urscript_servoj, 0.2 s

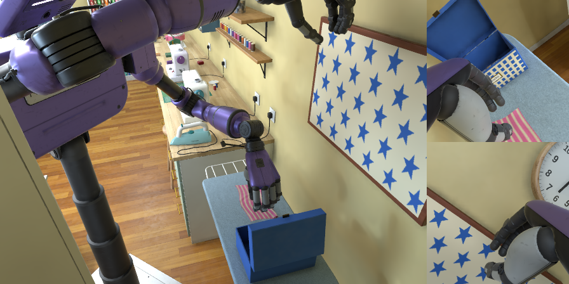R joints 113 -21 -85 52 65 -43 47, 790 508 1717, 38 37 -85, 60 60 53, 31, tips 26 54 218, 37 110 219, 7 110 219, -22 111 213, -48 114 191. L joints 1 42 -11 108 58 -65 -28, 601 421 972, -2 1 -100, -69 72 2, 45, tips 26 -46 218, 37 -117 219, 7 -118 220, -22 -118 213, -48 -122 191. Torso joints 788. Camera 1003 -496 1944, -47 70 -54, 85 52 -6
servoj([1.9785, -0.3640, -1.4915, 0.9151, 1.1300, -0.7546, 0.8285]) # right
rq_move(208) # right
set_thumb([0.026, 0.054, 0.218]) # right
set_index([0.037, 0.110, 0.219]) # right
set_middle([0.007, 0.110, 0.219]) # right
set_ring([-0.022, 0.111, 0.213]) # right
set_little([-0.048, 0.114, 0.191]) # right
servoj([0.0211, 0.7334, -0.1996, 1.8888, 1.0108, -1.1287, -0.4918]) # left
rq_move(186) # left
set_thumb([0.026, -0.046, 0.218]) # left
set_index([0.037, -0.117, 0.219]) # left
set_middle([0.007, -0.118, 0.220]) # left
set_ring([-0.022, -0.118, 0.213]) # left
set_little([-0.048, -0.122, 0.191]) # left
set_torso([0.788])

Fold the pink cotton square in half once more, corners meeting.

servoj([1.9795, -0.3650, -1.4909, 0.9150, 1.1310, -0.7563, 0.8276]) # right
set_thumb([0.026, 0.053, 0.218]) # right
set_middle([0.007, 0.111, 0.219]) # right
set_ring([-0.022, 0.110, 0.213]) # right
servoj([0.0165, 0.7223, -0.1979, 1.8927, 1.0022, -1.1056, -0.4921]) # left
